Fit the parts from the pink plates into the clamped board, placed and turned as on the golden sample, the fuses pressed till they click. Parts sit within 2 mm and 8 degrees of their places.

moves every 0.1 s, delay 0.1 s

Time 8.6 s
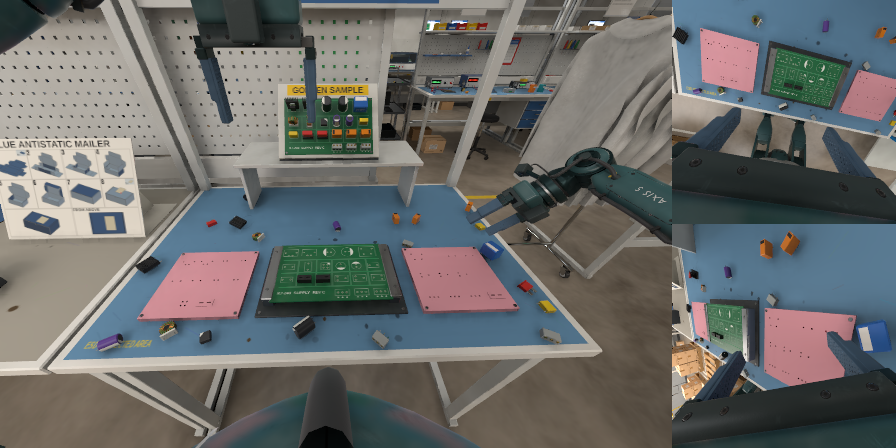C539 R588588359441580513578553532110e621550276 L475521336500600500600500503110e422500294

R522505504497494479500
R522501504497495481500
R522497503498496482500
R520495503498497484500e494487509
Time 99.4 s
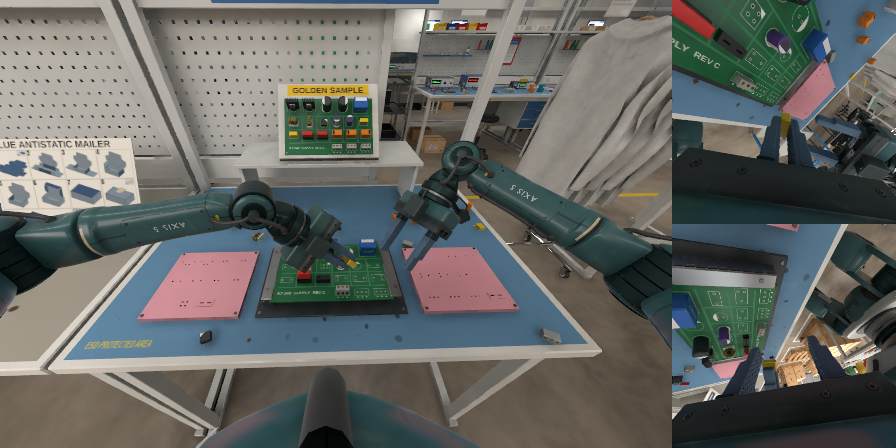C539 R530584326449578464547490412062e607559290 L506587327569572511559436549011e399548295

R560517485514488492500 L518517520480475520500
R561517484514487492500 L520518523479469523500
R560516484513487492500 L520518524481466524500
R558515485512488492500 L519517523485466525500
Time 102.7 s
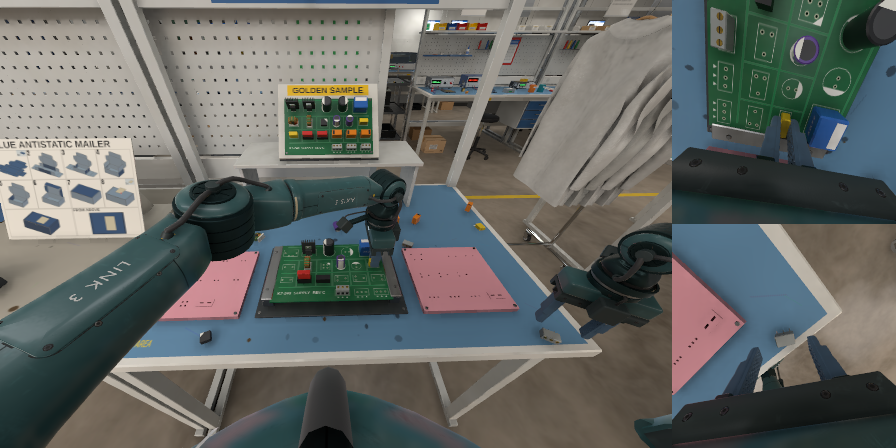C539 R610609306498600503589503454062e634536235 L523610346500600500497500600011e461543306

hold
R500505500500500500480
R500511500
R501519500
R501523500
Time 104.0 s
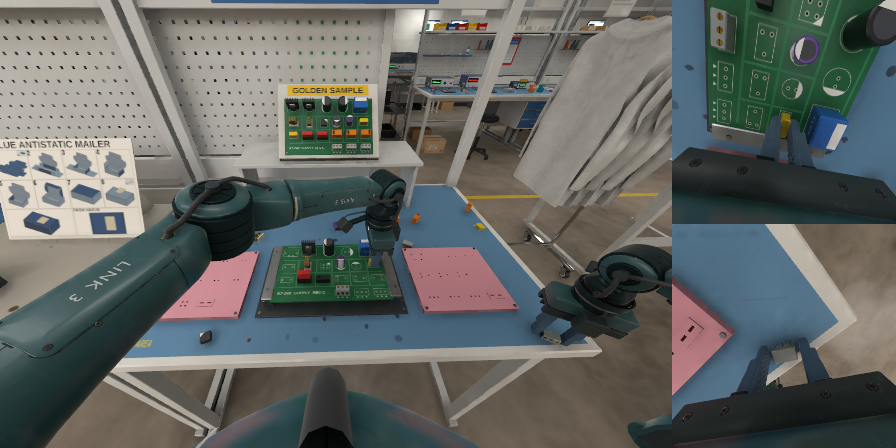C539 R611620306498600503589503454035e634538237 L523610346500600500497500600011e461543306

hold
hold
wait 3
R500497500 L500501500500500500514
R499492500 L500501500500500500507
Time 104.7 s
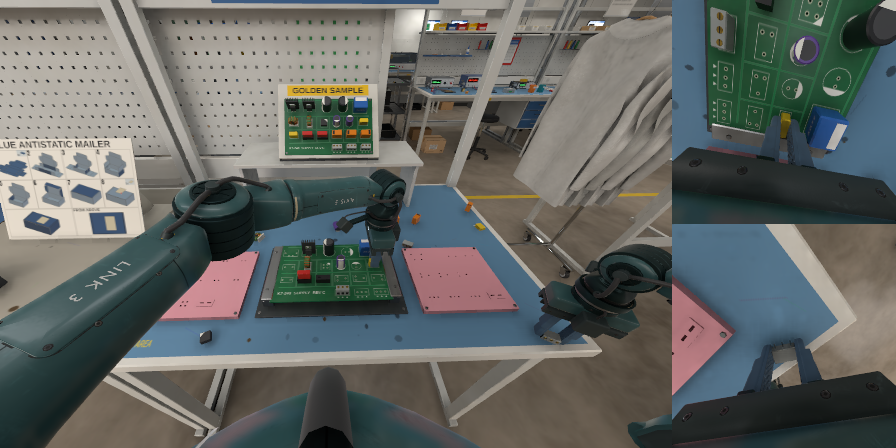C539 R611619306498600502589503454029e634538237 L523610346500600500497500600011e461543306

R497484501500501500500 L500500500
R492478501499502501500 L500497500
R480477504497504504500 L499491499
R466480507495507506500 L498486499500501499528
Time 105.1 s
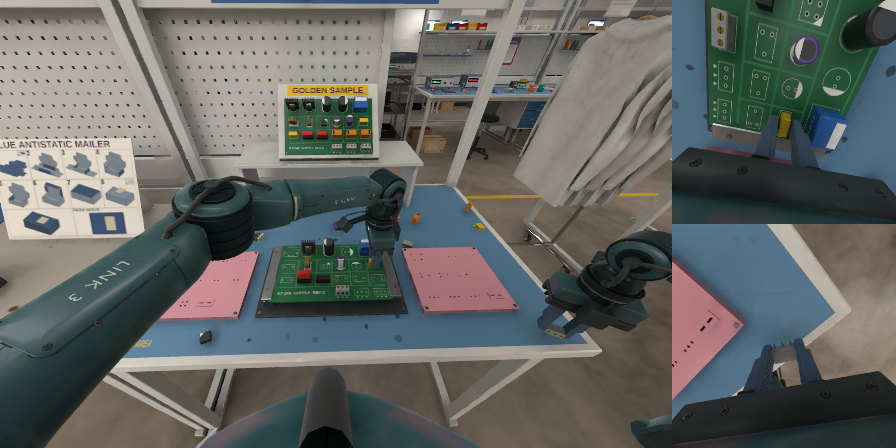C539 R606611307496600501587504451029e634538237 L523609346500600500496500600018e461542306

R452483509492510507500 L495479496501506495500
R443486511490512508500 L489473492502513491500
R440487512490512509500 L482473486504521486500
R440488512490512509500 L477474481507527481500
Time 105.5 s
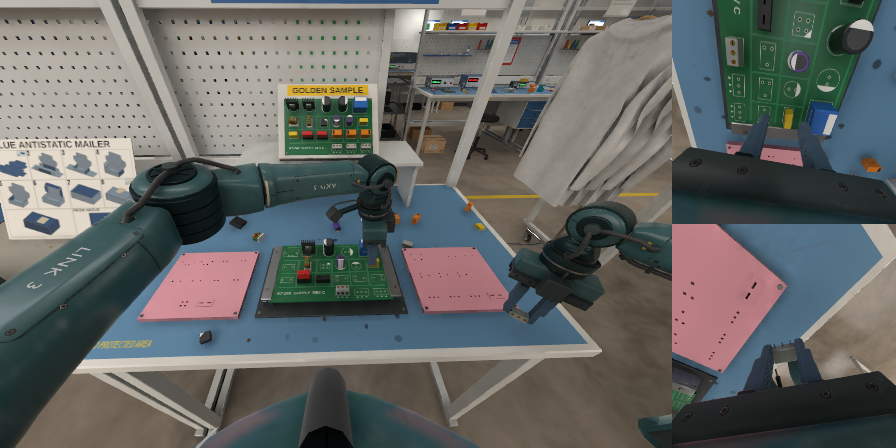C539 R586604310485598491578506438029e633546248 L520599344510600502510497599044e451538308

R440488512489513508500e483519544 L473473477511531478500
R439487512488513507500e479516545 L471472475514532476500
R438487512488512507500e475519543 L471473475518532476500
R438487512488512508500e472519540 L471473476520530478500
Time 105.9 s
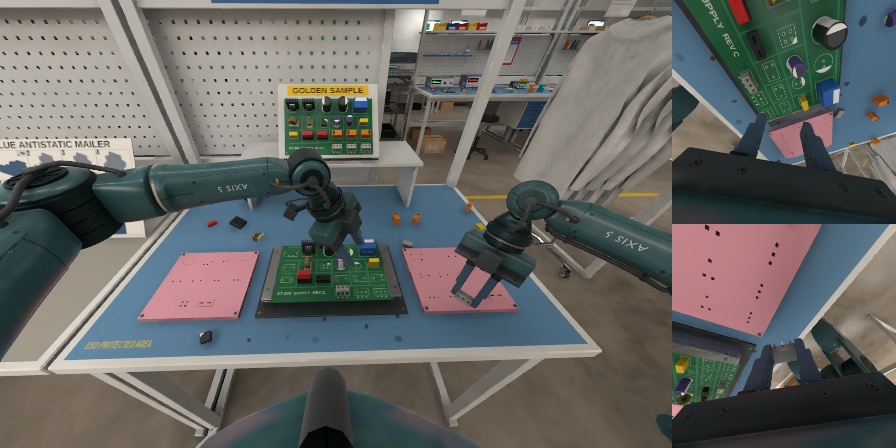C539 R559599315470593478565503424029e625555267 L508587334544589508548469582046e418538305

R439487512487512507500e469514539 L476478479519525481500
R439487512487512506500 L483484484516519485500
R438487512487511506500 L491492490511512490500
R439486512486511506500 L497498495506506495500
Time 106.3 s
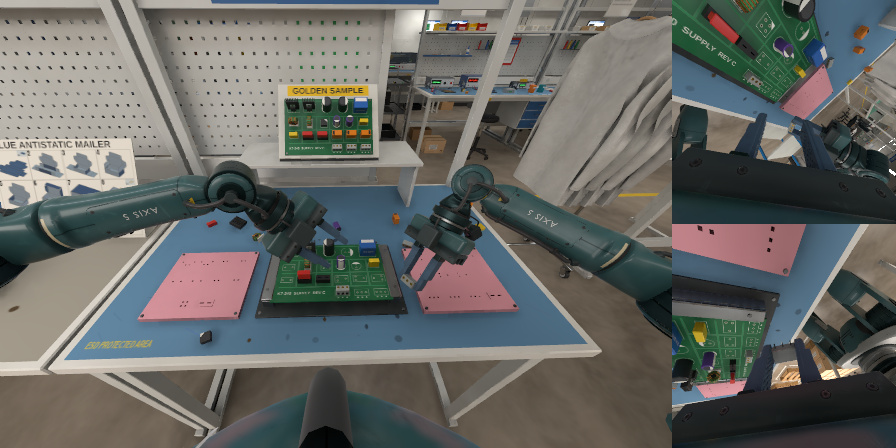C539 R532593320456583466551492414029e611562285 L499579325569572511559436550046e393545291

R444487512487510506500
R451489510488508505500
R464491507491506503500
R478494504495504502500
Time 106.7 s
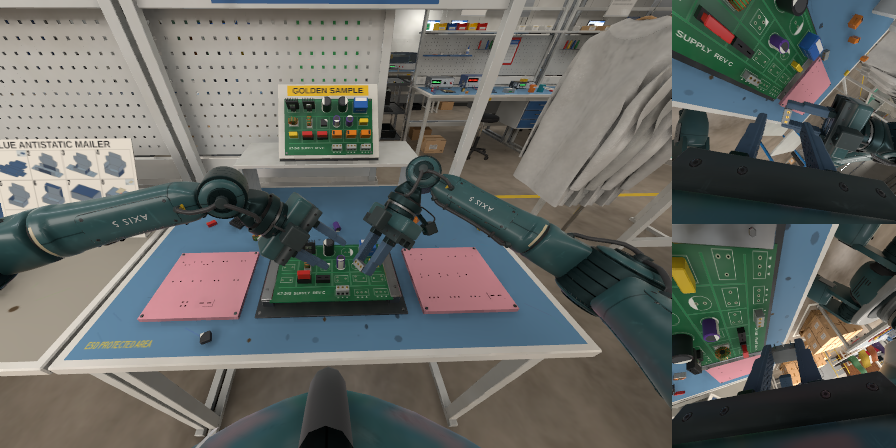C539 R509587325445572457540478411029e595565297 L498579325571570512559433546046e391547289

R490498502498502501500 L501500500
hold
hold
hold
L503503501500500498482
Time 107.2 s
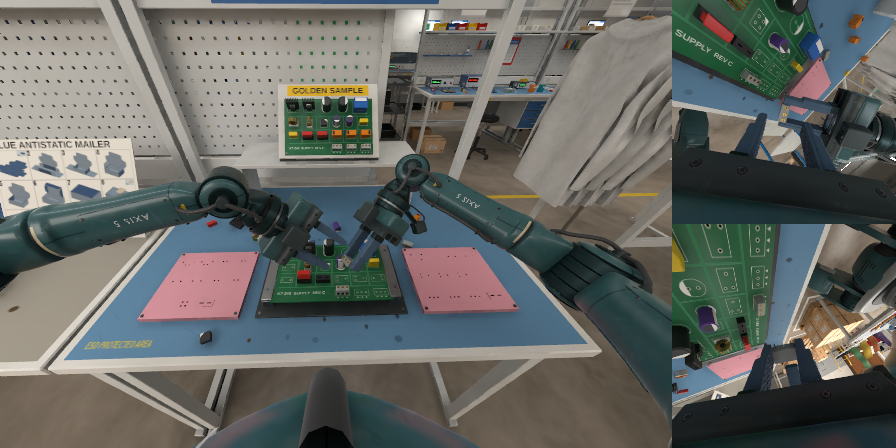C539 R504586325443570456538475411029e590565299 L498579325571570511559433546046e391547289

L507508501500501496500
R500500500 L513513502500501497500
L516516503500500498500
L514513502
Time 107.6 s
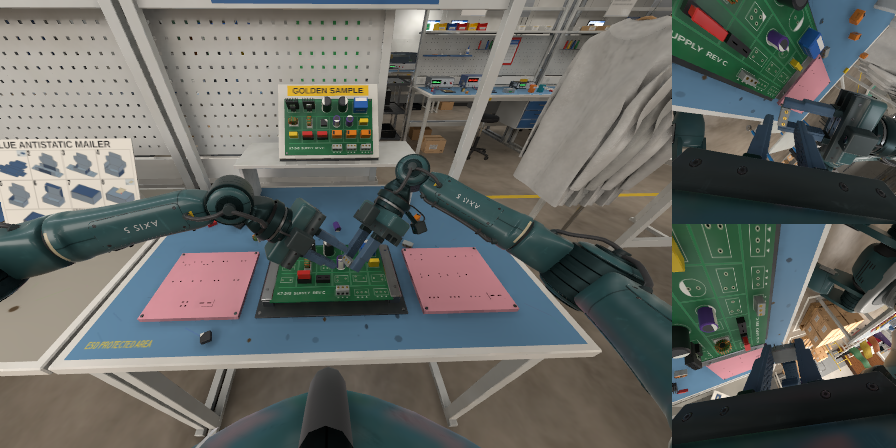C539 R505586325443570456538475411029e590565299 L502582325573567511557431546028e393550290

L509508501
L504503501
hold
hold
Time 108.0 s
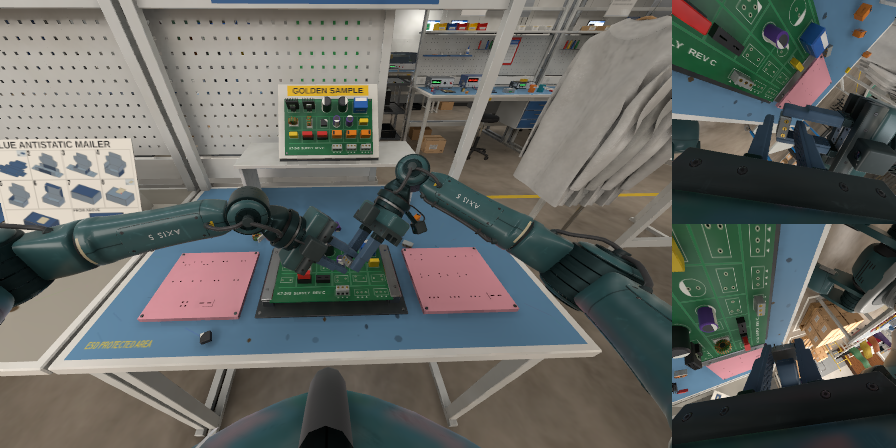C539 R505586325443570456538475411029e590565299 L506586326574567511556431546028e396552292

L500500500500500500472
hold
hold
hold
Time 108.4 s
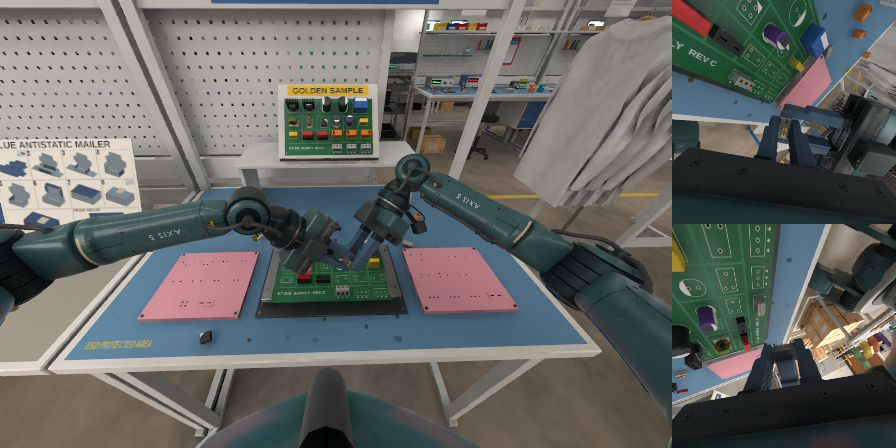C539 R505586325443570456538475411029e590565299 L506586326574567511556431546014e396552292

hold
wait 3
R500500500500500500514
R500500500500500500512
hold
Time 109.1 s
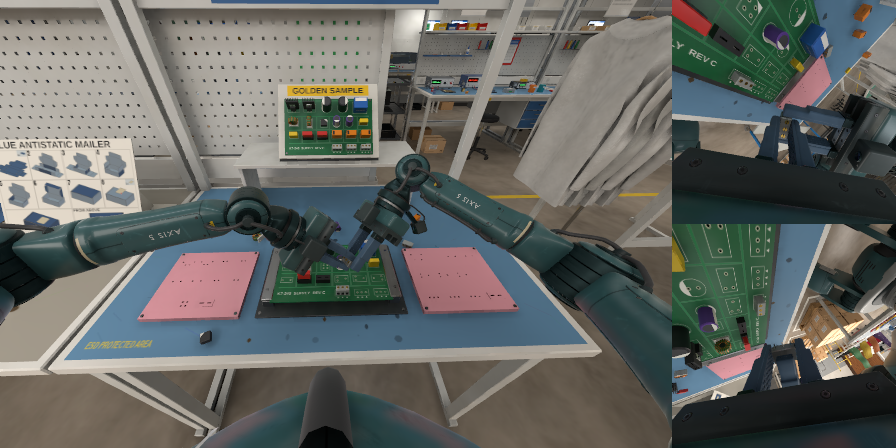C539 R505586325443570456538475411033e590565299 L506586326574567511556431546013e396552292

hold
hold
R500499501
R503496502
R507491505
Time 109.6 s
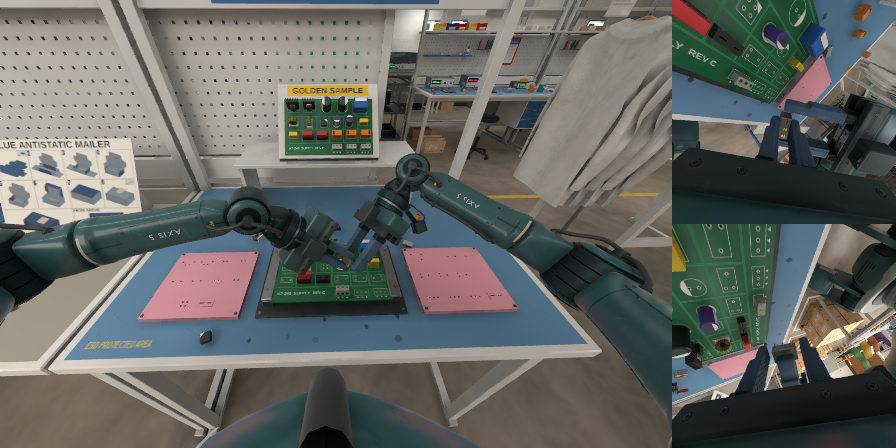C539 R505586326443570456538475411041e590565300 L506586326574566511556431546013e396552292

R514488508502499500500
R522486509505496501500
R533490507511490501500
R545497502519482501500
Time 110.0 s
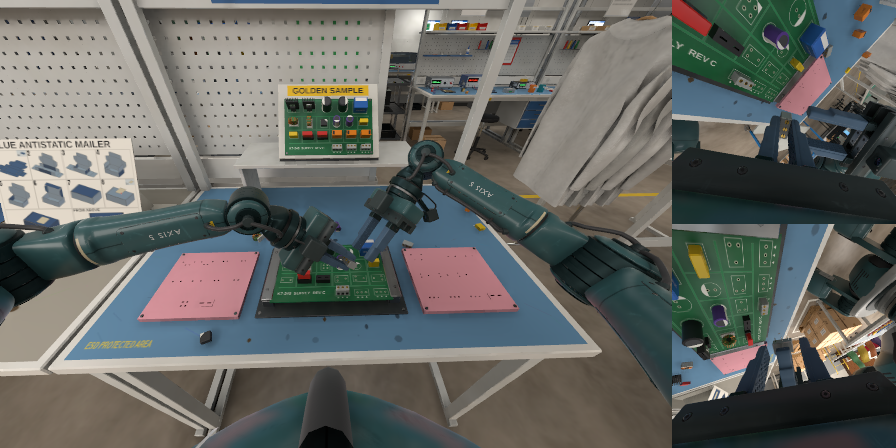C539 R512581329445572458543481412041e593562299 L506586326574566511556431546013e396552292

R555505497526474500500 L501501500498498501500
R562510494529468499500 L502504500494495504500
R566511494529463498500 L504508500489490510500
R567511494527461496500e536487468 L507513500482483516500
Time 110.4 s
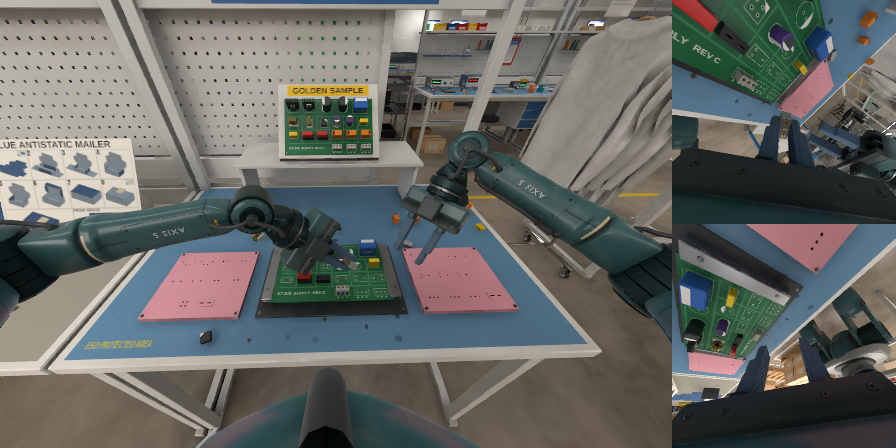C539 R537583328460587471575512435041e605558292 L506587326570570510556436553013e397551293

R567511493525460494500e535483465 L509517500479476521500
R567510493523459492500e532485462 L509518500479470525500
R563509494519460491500e526488463 L508518500481467526500
R559509494515462490500 L508518500484465526500
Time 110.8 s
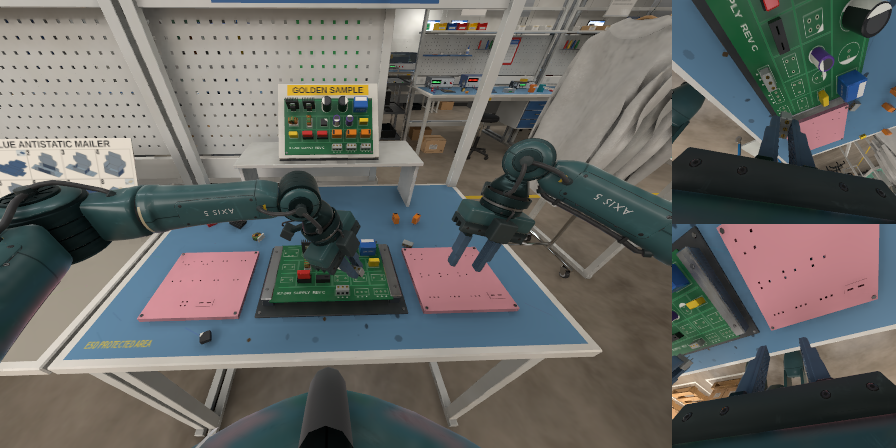C539 R567587325483598489599516496041e621552276 L510594326540591506543475587013e413543303

R547507495511469491500 L507517500488467524500
R531504497507479493500 L506516500492472521500
R516502498504489496500 L504515500496480515500
R505501499501496498500 L502515500499490507500
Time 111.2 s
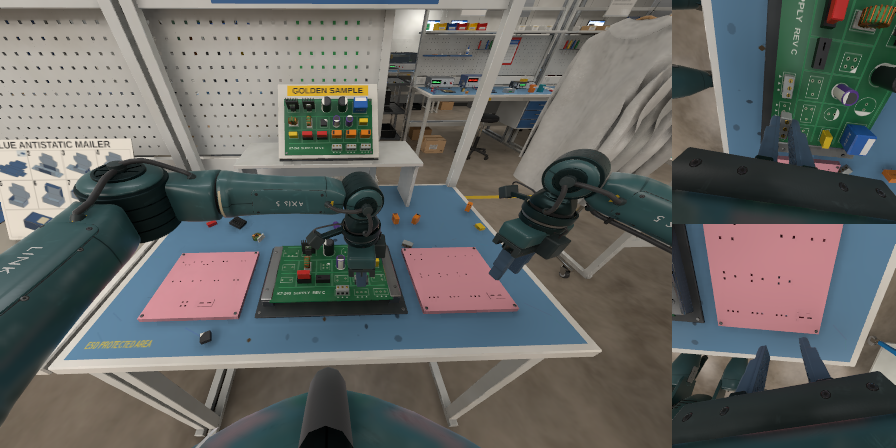C539 R584590324498600501593502536041e628548262 L513602326505600500503499600013e436538308

R501500500 L501513500500496503500
R499500501500500500500 L501508500
L500504500
hold
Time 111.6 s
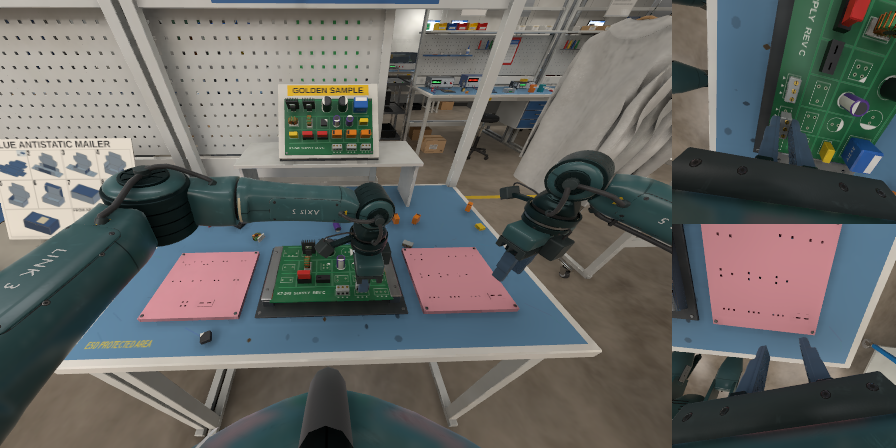C539 R585591324499600502593500538041e629548261 L514606326500600500497500600013e442540309

hold
hold
hold
L500502500
L500504500499499500500
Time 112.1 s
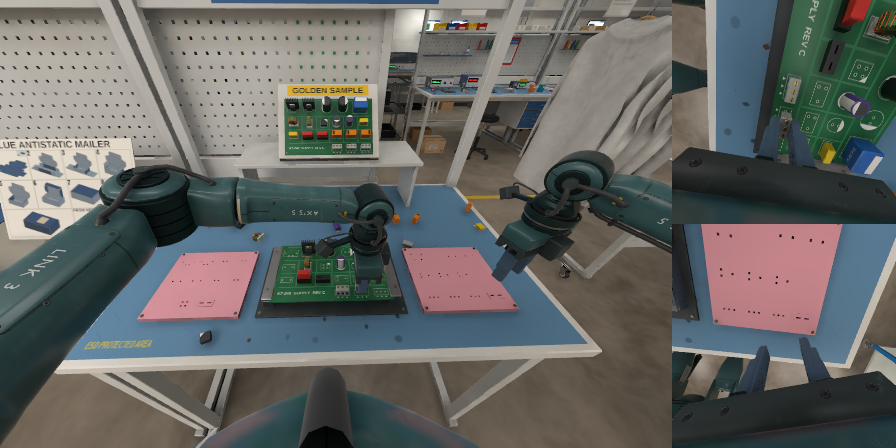C539 R585591324499600502593500538041e629548261 L514607326500600500497500600013e441540309

L501505500
L501504500
L500503500
L500504500
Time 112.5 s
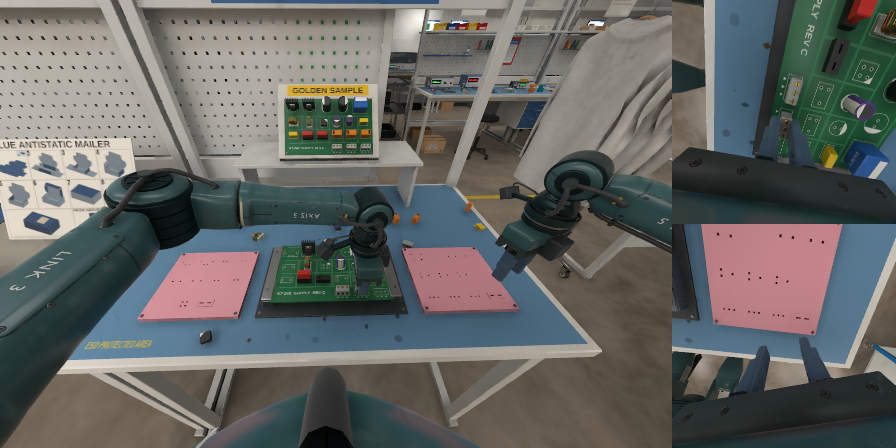C539 R585591324499600502593500538041e629548261 L514609326500600499496501600013e442541309

L500505500
L500506500
L500506500
L500506500500500501500
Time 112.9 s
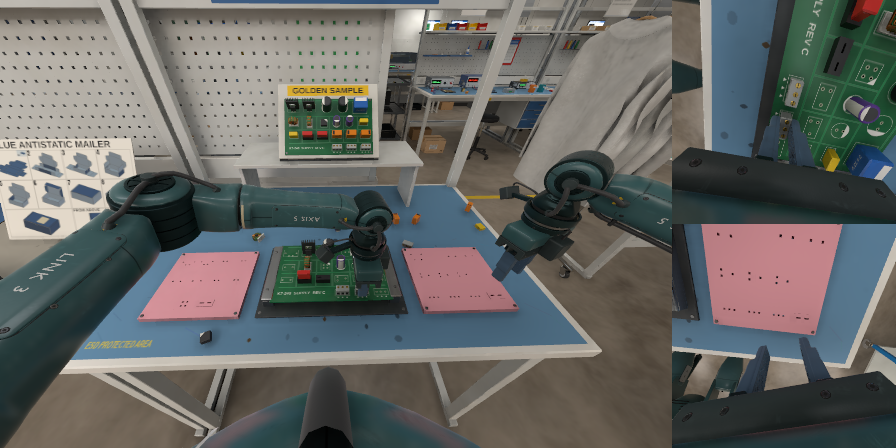C539 R585590324499600502593500538041e629548262 L514610326501600500496500600013e442542309

L500500500500500500500
L500500500500500500500
hold
hold
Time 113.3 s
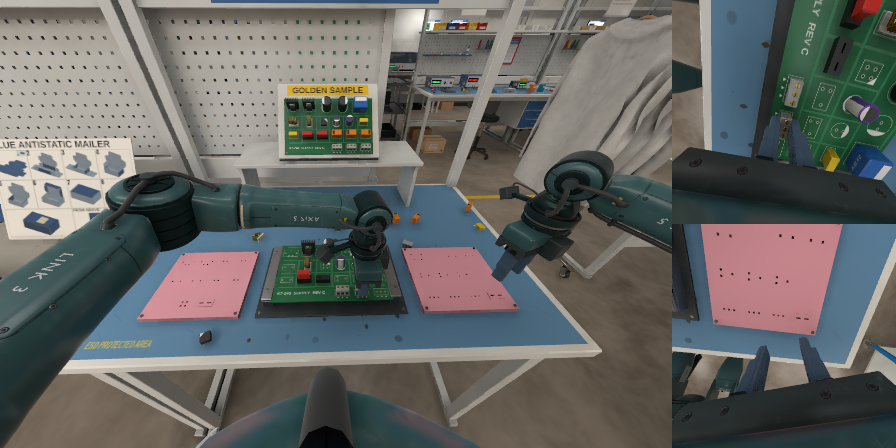C539 R585591324499600502593500538041e629548261 L514610326500600500496500600013e442542309

hold
hold
L500500500500500500514
L500500500500500501507
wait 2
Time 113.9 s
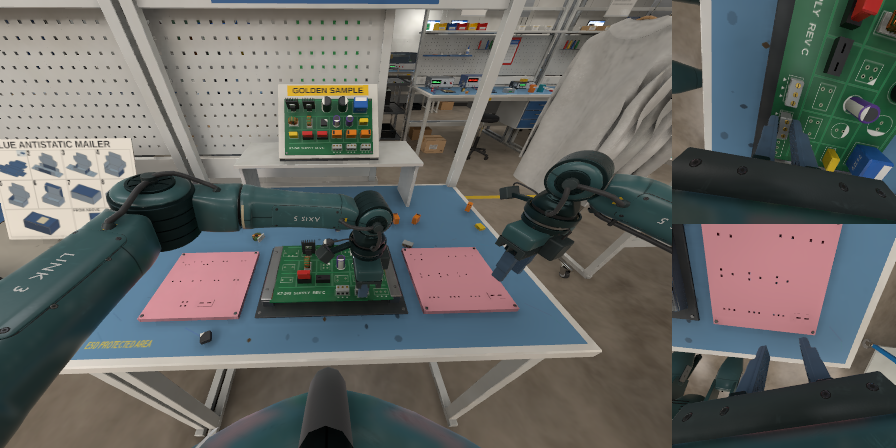C539 R585591324499600502593500538041e629548261 L514610326500600500496500600020e442542309

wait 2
L500499500
L500494500
L498487500
L490482499
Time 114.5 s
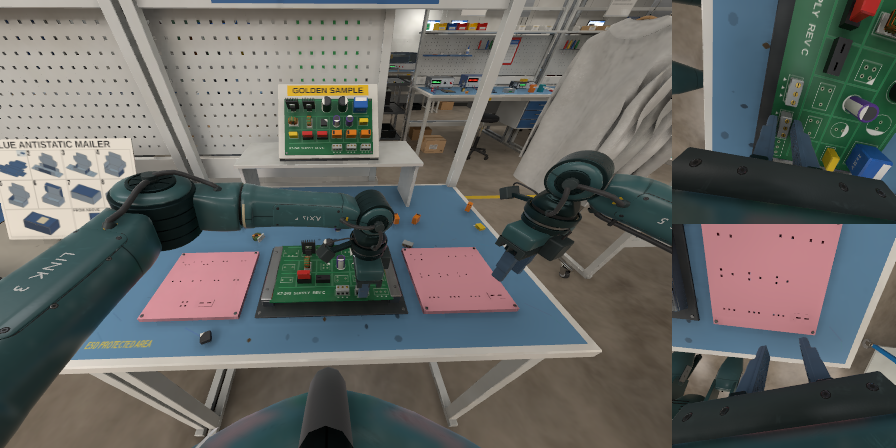C539 R585591324499600502593500538041e629548261 L514609326500600500496500600020e442541309

L479480498
L463483497
L448488496
L440491495
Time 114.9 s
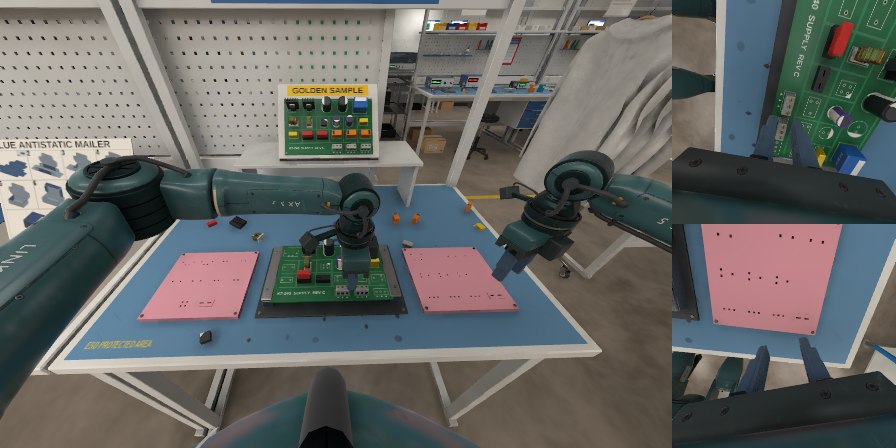C539 R585591324499600502593501538041e628548261 L504601325500600500496500600020e432537308

L436492494
L435493494
L435493495
L435493495
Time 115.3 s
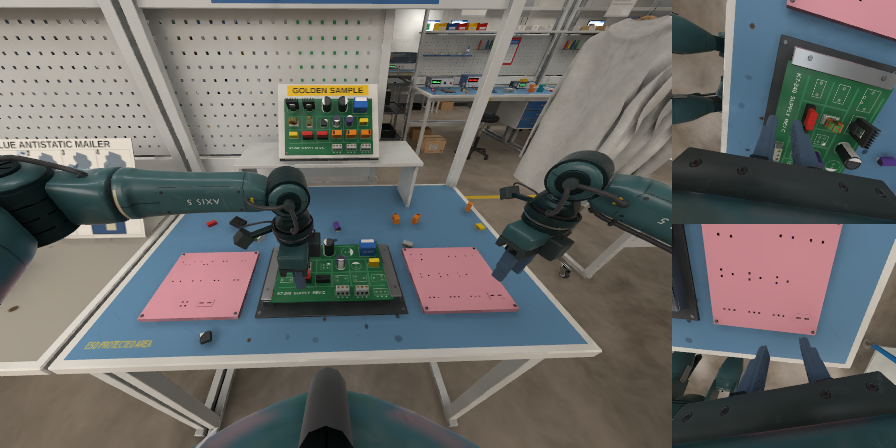C539 R585591324499600502593501538041e629548261 L477597323500600500496500600020e406534300

L435494495e450496460
L434494495
L435493495
L438493494
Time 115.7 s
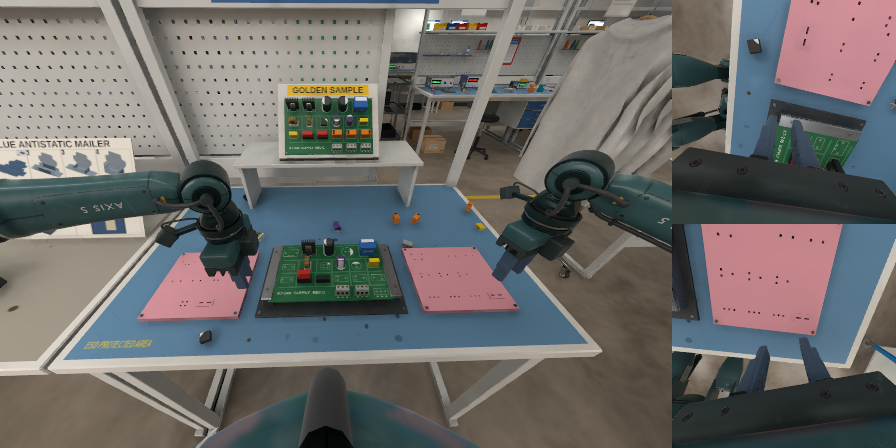C539 R585590324499600502593501538041e629548261 L445594320500600500496500600020e380534277

L444494495
L457496496
L472497498
L486498500
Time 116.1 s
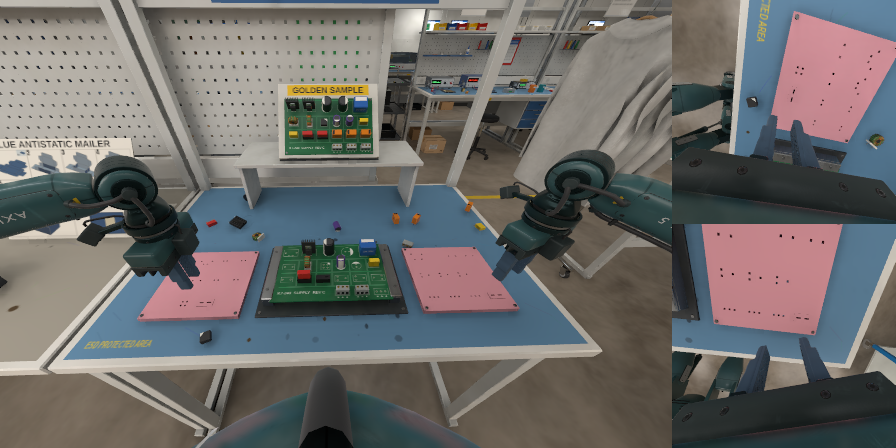C539 R585590324499600502593500538041e629548261 L425592318500600500496500600020e372535265

L495500500
hold
hold
hold
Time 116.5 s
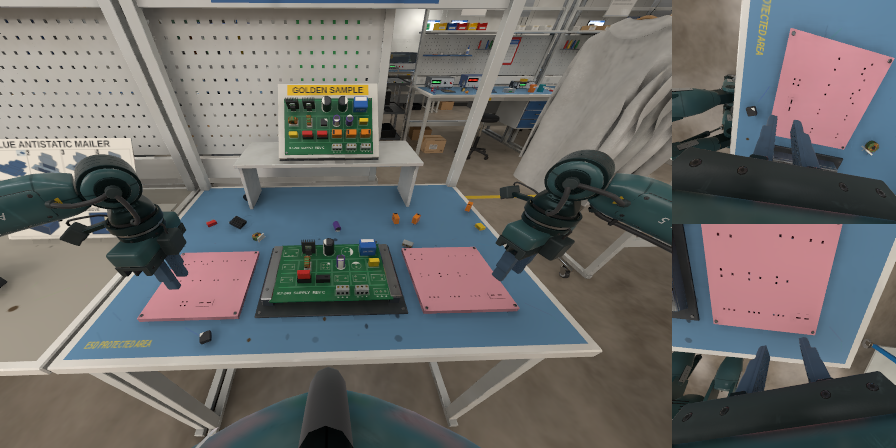C539 R585590324499600502593500538041e629548261 L421591318500600500496500600020e371535262

B501498504
B503493512
B505487524
B508481535
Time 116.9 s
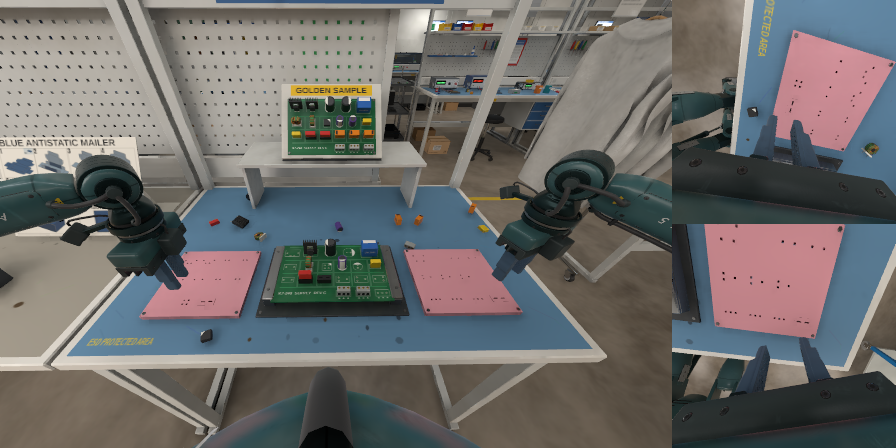C539 R585590324499600502593500538041e629548261 L421591318499600500496500600020e371535263

B511476544
B513472551
B514469557
B515467561
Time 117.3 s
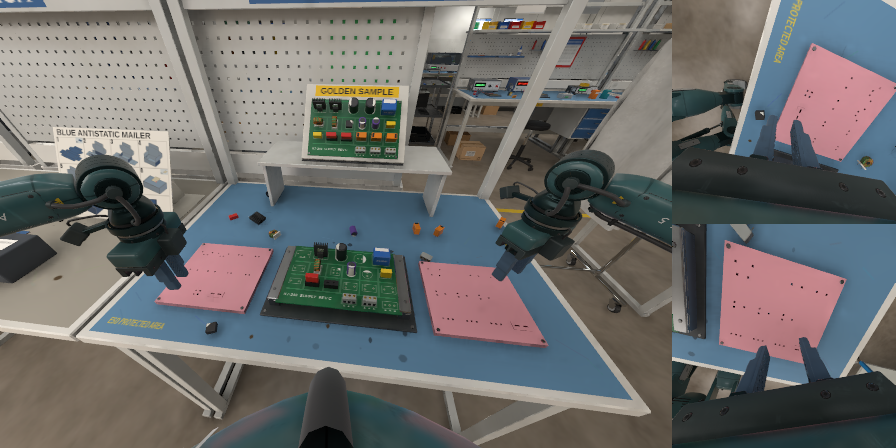C539 R585590324499600502593500538041e628548258 L421591318499600500496500600020e370535265

B516466563
B516467563
B515468560
L500500500 B514471555
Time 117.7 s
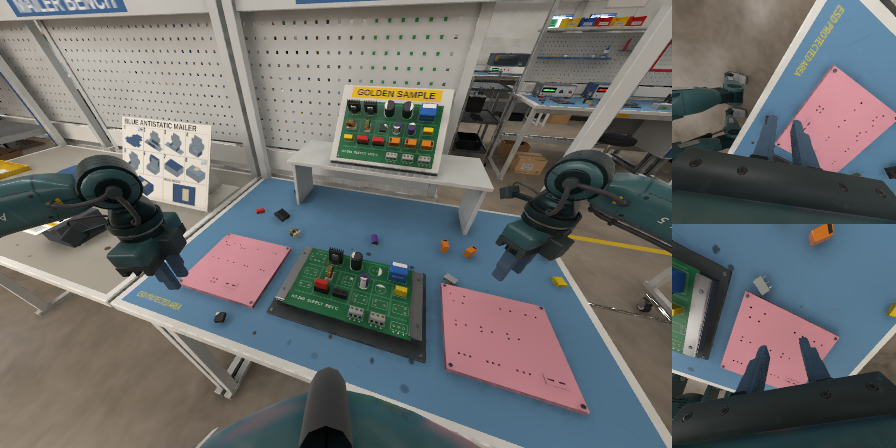C539 R585590324499600502593501538041e628548258 L421591318499600500496500600020e370535265

B512474548
B510479539
B507483530
B504489520
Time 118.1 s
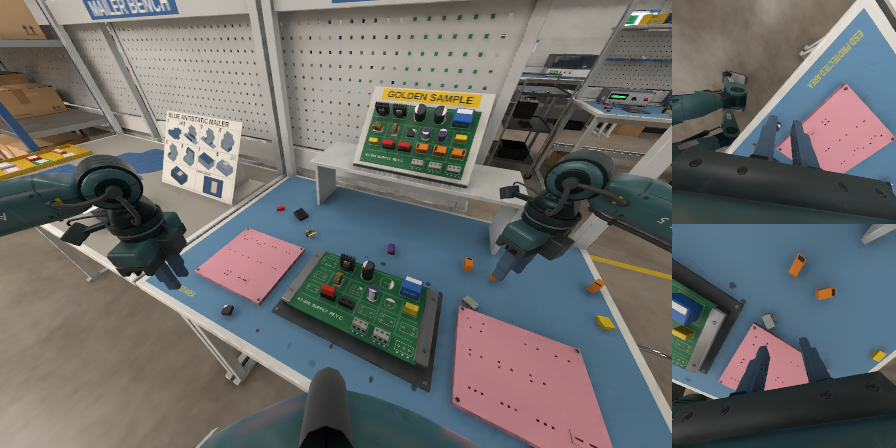C539 R585590324499600502593501538041e628548260 L421591318499600500496500600020e370535264

hold
hold
hold
hold
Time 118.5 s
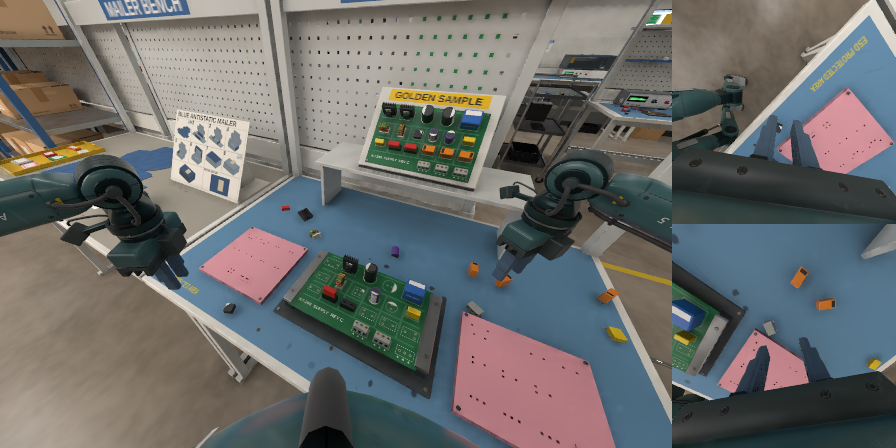C539 R585590324499600502593500538041e629548262 L421591318499600500496500600020e371535263

hold
hold
R500501501500494500507 L505504500500501500532
R499502502500486500500 L512510501500503500500
R499505504500473500500 L523518502500506500500
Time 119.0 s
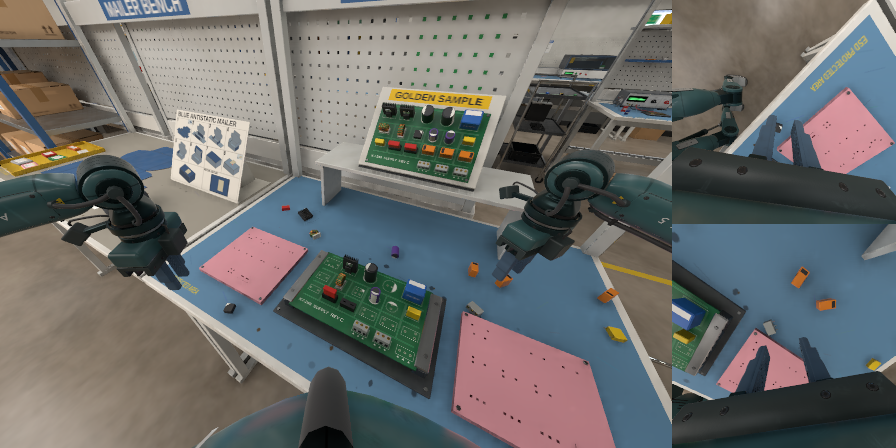C539 R585591324499600502590500544047e628548262 L423593318499600500497500600030e372536265

R498507506500462500500 L532525503500507500500
R498508507500454500500 L532528503500507499500
R498508508500450500500 L527527502500507499500
R498508508500449500500 L517519501
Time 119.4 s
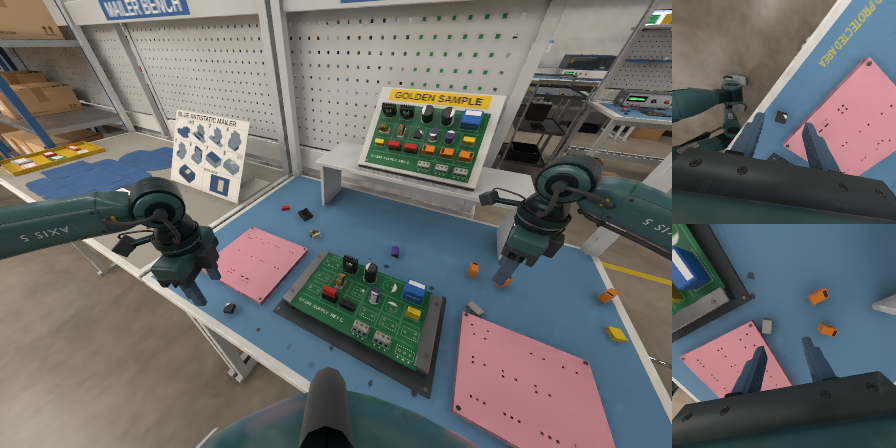C539 R584593326499600502558499582048e627550263 L434602319500600500506501600052e376538272

R498508508500449500500 L508511501500502500500
R498509508500448500500
R498509508500448500500 L500501500
R498508508499449500500
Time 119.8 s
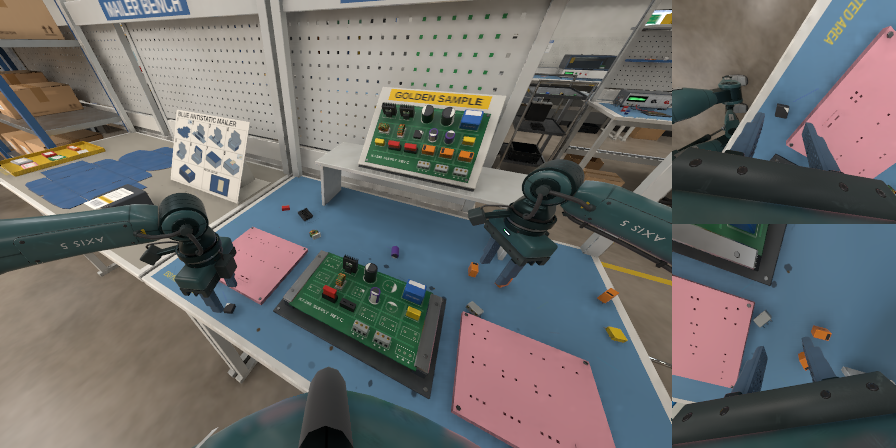C539 R583597330499600502483498599048e626551266 L439608319500600499511501599052e379540277

R499508509499450500500
R504507516500457500500e496500508
R509506524500466500500
R513506530500479500500
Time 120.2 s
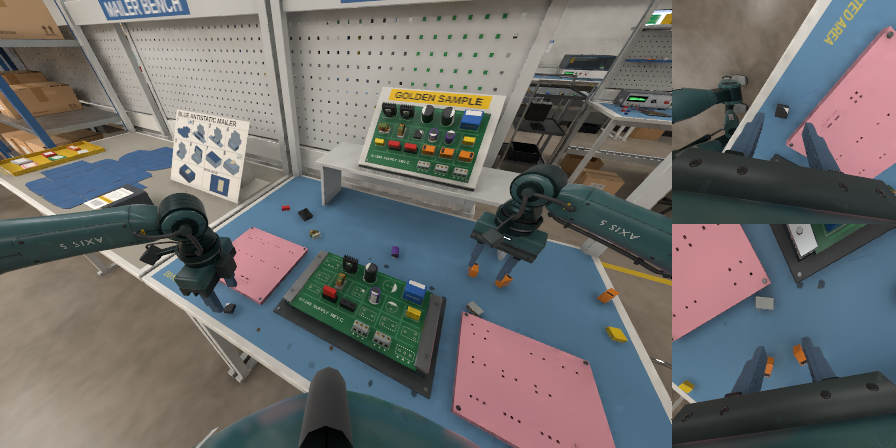C539 R584600335499600502422498562048e624553270 L439608319500600499511501599052e379540276

R514508529500490500500
R511507521
R506506511
hold
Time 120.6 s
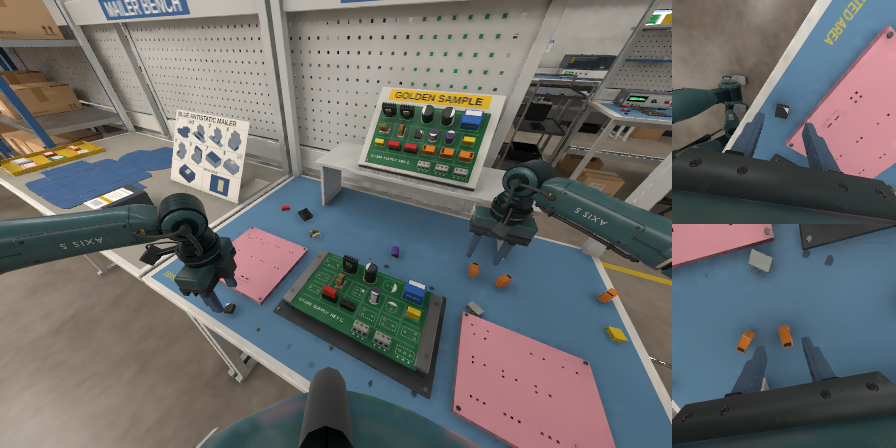C539 R589603346499600501411499545048e620554276 L439608319500600499511501599052e379540276

hold
R500500500
hold
L500501500500500500480
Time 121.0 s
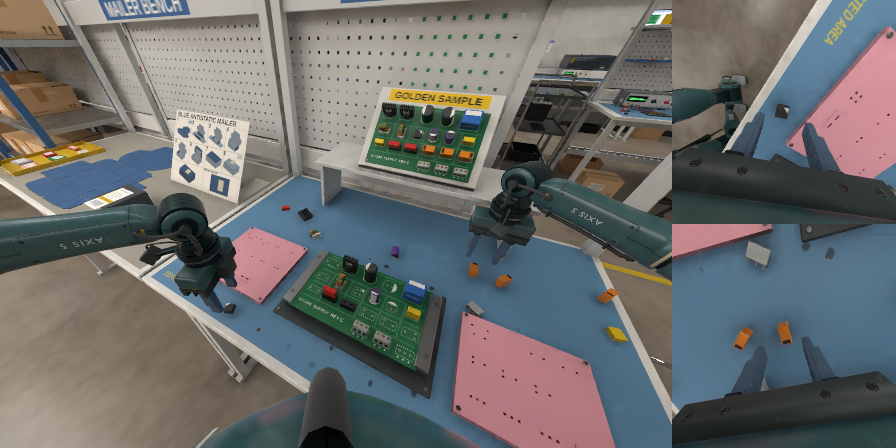C539 R589604347500600502411499545048e620554277 L439608319500600499511501599052e379540276

L500503499
L499506498
L498512498
L498517498501501499500
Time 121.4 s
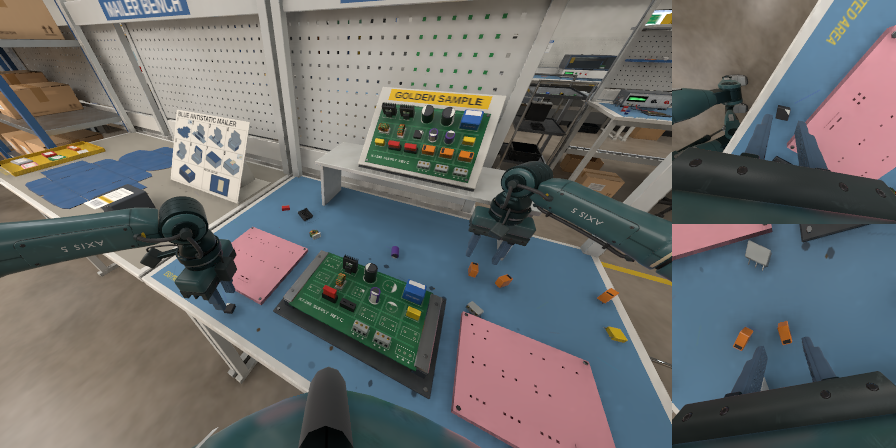C539 R589604347500600502411499545048e620554277 L438611319500600499511501599032e379542276

L499519499
L499517499500500500500
L500512500e502500503
L500507500e501498502
